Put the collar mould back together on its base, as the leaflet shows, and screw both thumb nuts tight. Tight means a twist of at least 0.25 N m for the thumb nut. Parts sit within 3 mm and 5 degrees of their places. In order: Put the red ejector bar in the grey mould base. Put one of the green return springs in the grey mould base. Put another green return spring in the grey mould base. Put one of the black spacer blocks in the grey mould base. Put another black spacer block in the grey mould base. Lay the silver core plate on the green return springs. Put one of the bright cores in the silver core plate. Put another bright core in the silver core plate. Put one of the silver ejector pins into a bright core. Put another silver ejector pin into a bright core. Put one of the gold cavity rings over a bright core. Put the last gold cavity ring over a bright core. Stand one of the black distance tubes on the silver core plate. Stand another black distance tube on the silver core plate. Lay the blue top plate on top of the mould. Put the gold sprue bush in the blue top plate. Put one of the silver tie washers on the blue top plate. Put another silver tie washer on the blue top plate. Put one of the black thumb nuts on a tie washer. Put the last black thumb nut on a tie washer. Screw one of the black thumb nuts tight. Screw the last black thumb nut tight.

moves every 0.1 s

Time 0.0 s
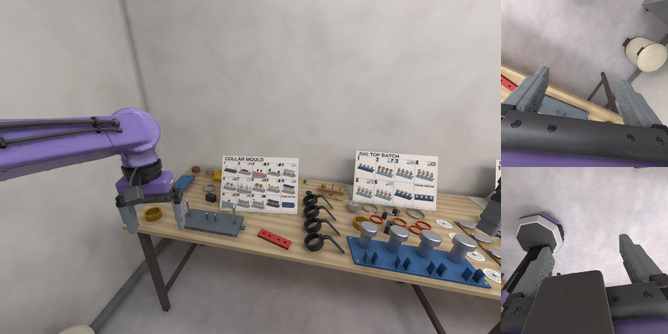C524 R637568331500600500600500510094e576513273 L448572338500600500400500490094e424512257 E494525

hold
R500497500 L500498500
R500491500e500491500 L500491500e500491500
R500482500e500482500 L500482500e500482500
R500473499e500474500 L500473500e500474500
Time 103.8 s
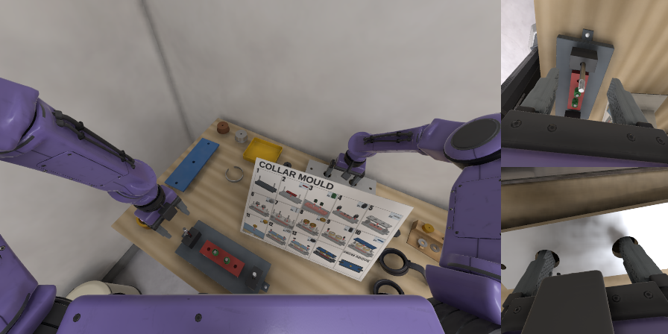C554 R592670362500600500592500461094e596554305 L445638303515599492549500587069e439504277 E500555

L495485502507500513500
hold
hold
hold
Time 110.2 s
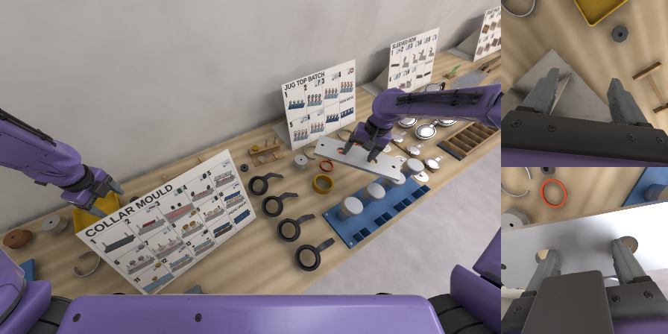C554 R593632362500600500592500460070e599531292 L395632316500600500520500598069e425508280 E500555

hold
hold
L498500499 B500500500
L488501499500498500500
L475502498500495500500
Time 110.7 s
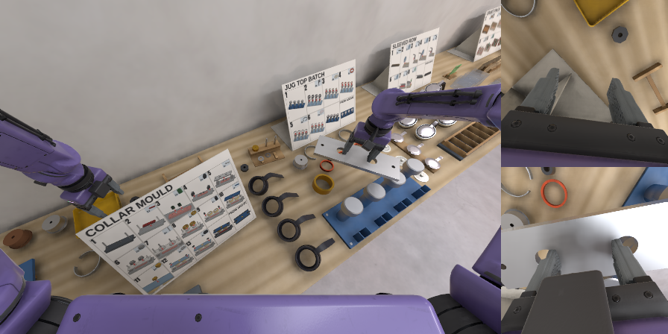C554 R593632362500600500592500460070e599531293 L394632316500600500520500598069e425508280 E500555

L459504498500492500500
L447506497500490500503
L437508497500488500500e466518507
L433509497500487500500e464521507
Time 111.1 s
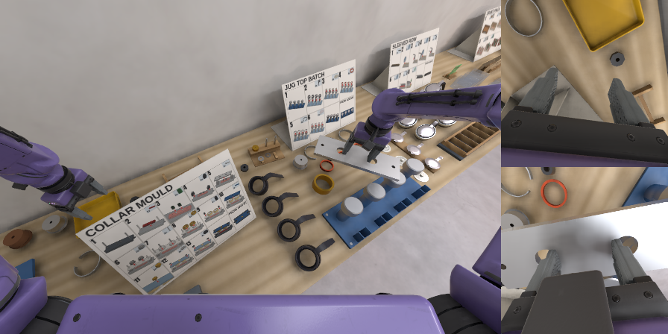C554 R593632362500600500592500460070e599531293 L379634315500600500510500600072e416511282 E500555

L431510496500487500500e463524507
L431510497500487500500e463527506
L431512497501487501500
L431514497501486501500
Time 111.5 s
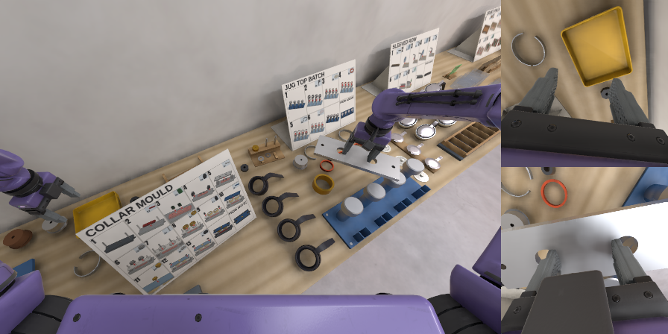C554 R593632362500600500592500460070e599531292 L359637315501600499497501600072e403520284 E500555

L432517497501486501500
L433520497500486501500
L437524497500487501500
L444528498500488501500
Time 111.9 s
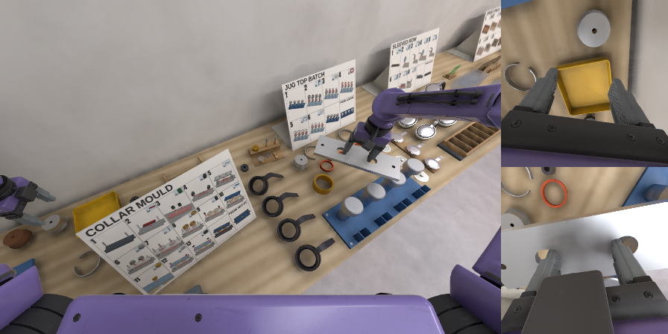C554 R593632362500600500592500460070e599531293 L337642314500600500481501598072e390534284 E500555

L458530498501490501500e476545501
L473529499501492501500
L486520499501495501500
L495510500
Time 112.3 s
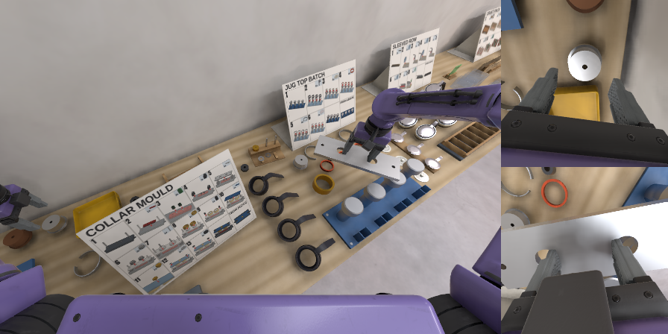C554 R593632362500600500592500460070e599531292 L323653313500600499470501595072e384547284 E500555

hold
hold
hold
hold
hold
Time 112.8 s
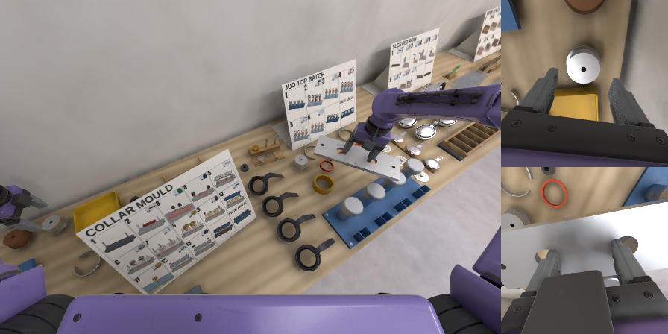C554 R593632362500600500592500460070e599531293 L323654313500600500469500595072e383548284 E500555

hold
L500500500
hold
L500501500
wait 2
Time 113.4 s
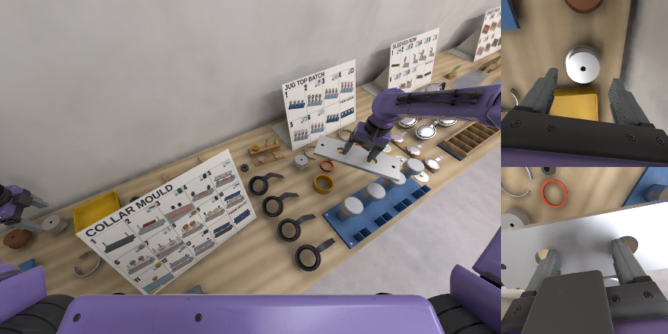C554 R593632362500600500592500460070e599531292 L323654313500600500469500595072e383548284 E500555

hold
R496487498500499500500 L500508498
R492477496 L500516498
R484463493500498500500 L499525497500500499500
R477455490500497500500 L499529497
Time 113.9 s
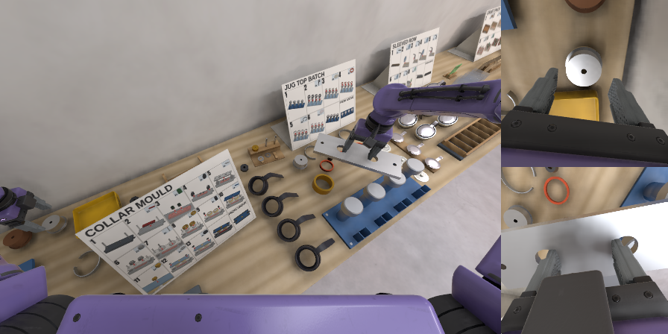C554 R591629362499600500592500461070e598527290 L323657313500600500469500595072e382551284 E500555

R469449488501496500500 L499530497
R465447486500496500500e490472478 L499527498
R463448485500496500500e489473478 L499520500
R465451485500497500500e489477480 L500513499
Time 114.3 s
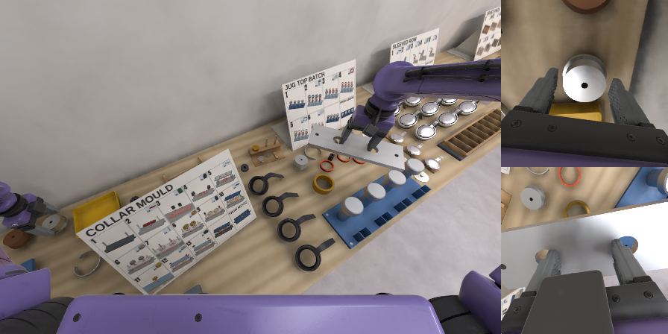C554 R581611358500600500594500465070e595518284 L323667313501600500469501595072e381559284 E500555

R469459487500497500500 L500507500
R475467489500497500500
R485479493500498500500
R492488496
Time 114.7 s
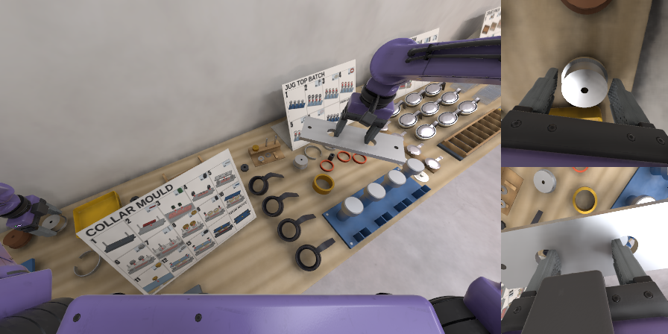C554 R572600354500600500595500468070e592512279 L323669313500600500469500595072e381560285 E500555

hold
L500499499500500500460
L500499499500500500460
R500497499 L500500499500500500460
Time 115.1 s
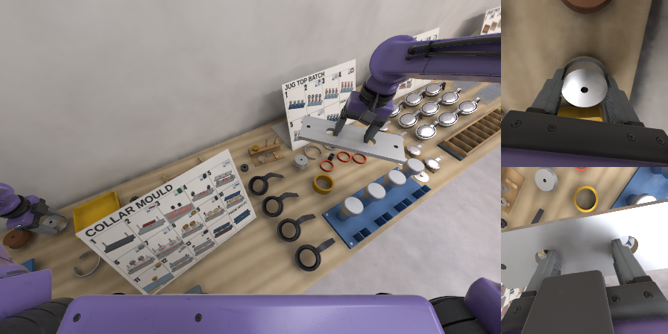C554 R571599354500600500595500468070e591512278 L323669313500600500469500595055e380560284 E500555

L500500499500500500490
L500498499500500500490
L500492499500500500490
L500484500
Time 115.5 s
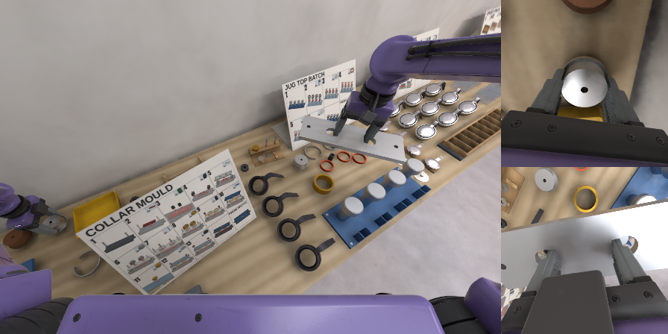C554 R571599354500600500595500468070e592512278 L323669312500600500469500595055e381560284 E500555

L505475500
L512468500500501500500
L524461500500502500500e517454504
L533455501500503500500e524447505
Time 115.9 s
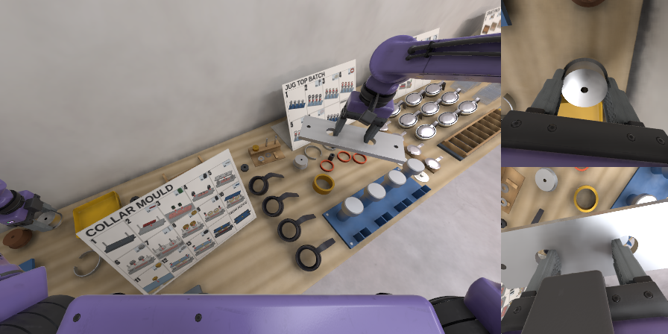C554 R571599354500600500595500468070e592512278 L326660313500600500470500595055e383550285 E500555

L540452501500503500500e530443503
L544451501500503500500e533445500
L546452501500503499500e536448497
L547454500500503499500
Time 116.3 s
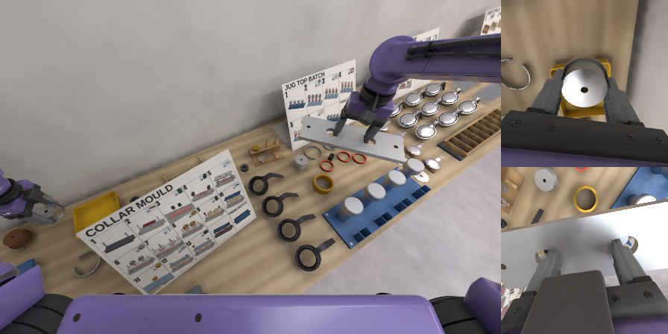C554 R571599354500600500595500468070e592512278 L338646314499600501473499596055e394531285 E500555

L546456500499503499500
L543459500499503499500
L537465501499503499500
L529473500
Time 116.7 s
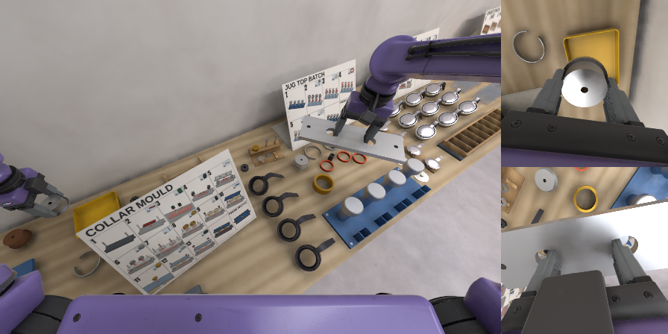C554 R571599354500600500595500468070e591512278 L354630314500600500477500597055e406517282 E500555

L518483500
L509492500500501500500
hold
R499497499 L500499499
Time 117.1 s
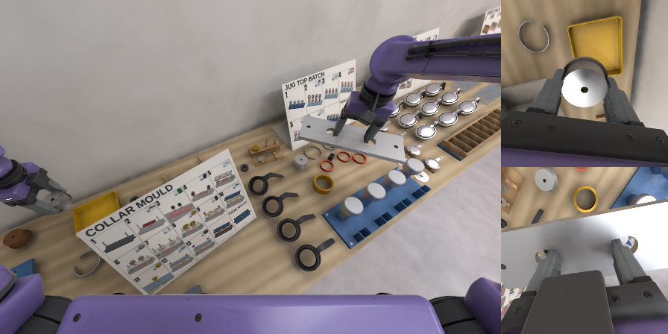C554 R571599354500600500595500468070e592512278 L359626314500600500478500598055e410514281 E500555

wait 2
L500499499
hold
R500496498
hold
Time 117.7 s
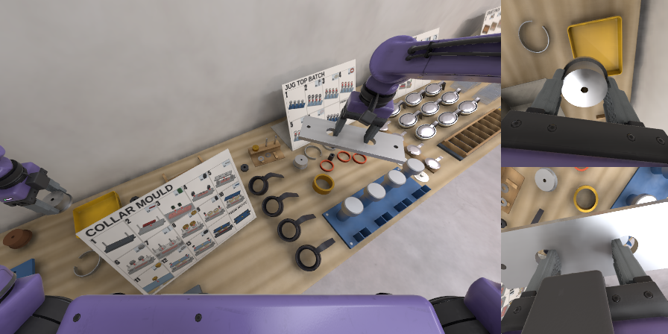C554 R571599353500600500595500468070e592512278 L359626314500600500478500598055e410514281 E500555

hold
hold
B500500501
B501500508
B504500520
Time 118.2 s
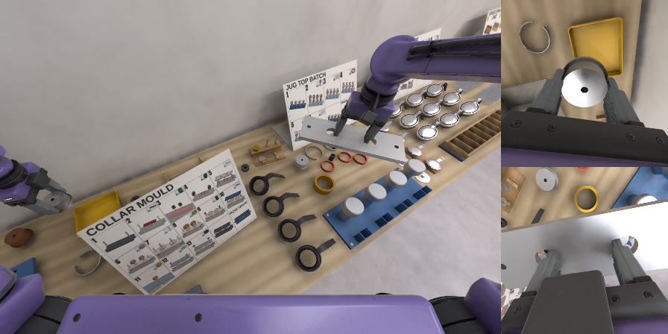C554 R571599353500600500595500468070e592512277 L359626315500600500478500598055e410514282 E500555

R498497499 L499499498 B506500537
B509500551
R496497501 B511501563
L497500498 B512501571
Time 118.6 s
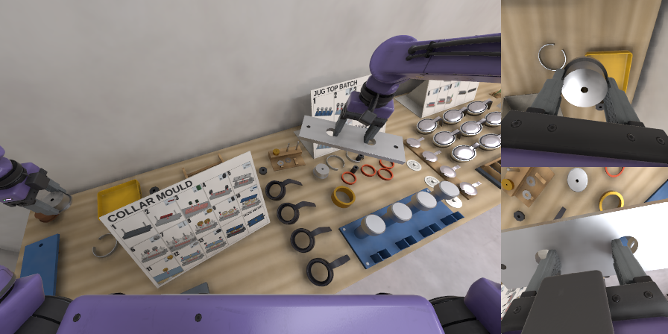C554 R571599353500600500595500468070e593512275 L359626314500600500478500598055e411514283 E500555

R498497500 B513501576
B513501578
L500498498501499500500 B514501578
L500499498 B512501574
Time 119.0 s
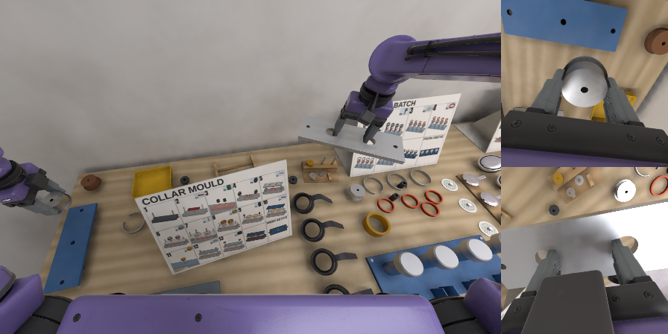C554 R571599354500600500595500468070e593512275 L358626314500600500478500597055e411514282 E500555

B511501565
L500499499500500500500 B509501554
B507500541
R502497498 B504500527
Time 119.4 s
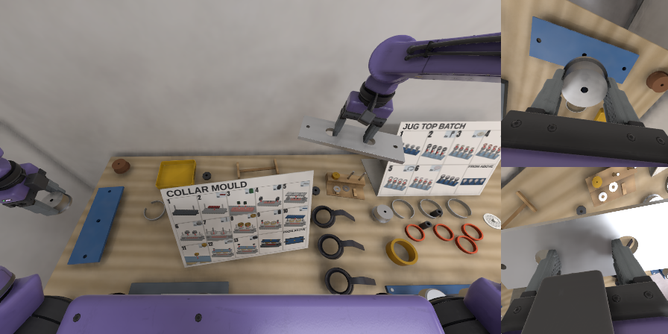C554 R571599353500600500595500468070e592512278 L359627314500600500477500597055e410514280 E500555

L502498500 B501500513
R503497497 L502498500 B495500511
L502498500 B487500521
R500496497 L500498497 B478499539
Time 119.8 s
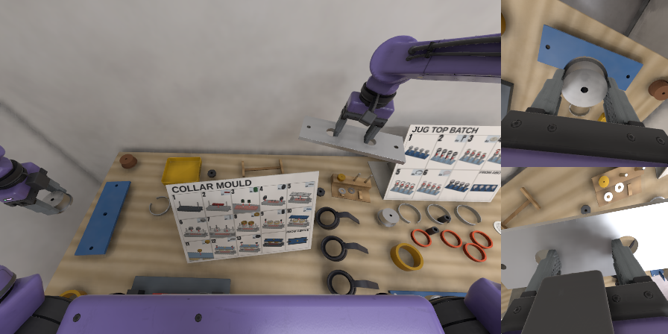C554 R571600353500600500595500468070e591512277 L358626314500600500477500597055e410514282 E500555

B470499555
L496499494 B463498567
R496495496 L497500495 B457497575
B454497581
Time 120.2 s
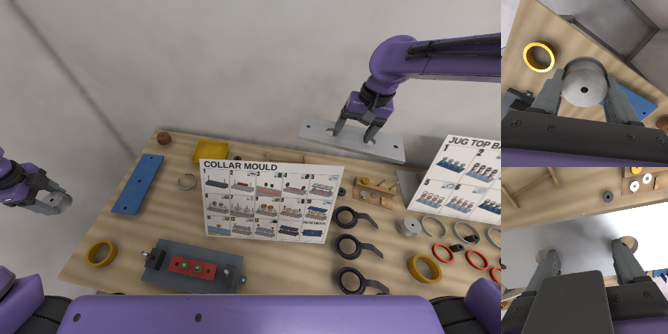C554 R571599353500600500595500468070e594512278 L359627314500600500477500597055e412514285 E500555

R500497498 L501498497 B453496581
B455497579
B458497575
B463497565
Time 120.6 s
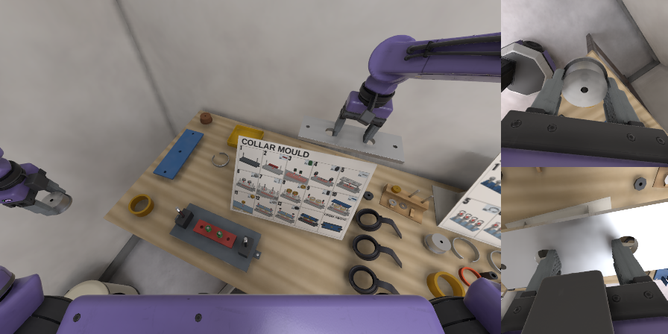C554 R571599354500600500595500468070e593512279 L359627314500600500477500597055e411514285 E500555

B469498555
R502498500 L501499501 B477499538
L502498502 B486499521
R504499501 L503498503
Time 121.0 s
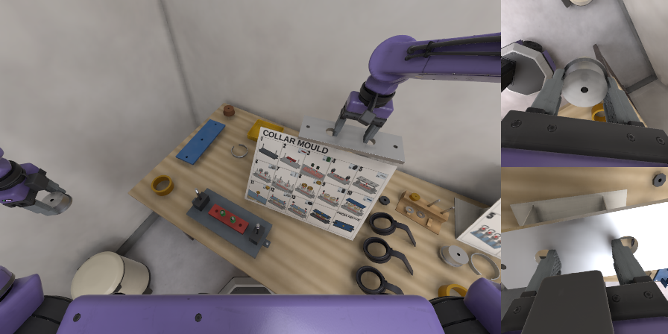C554 R571599354500600500595500468070e592512279 L359627314500600501477499597055e410514282 E500555

R504499501 L503499504
hold
hold
hold
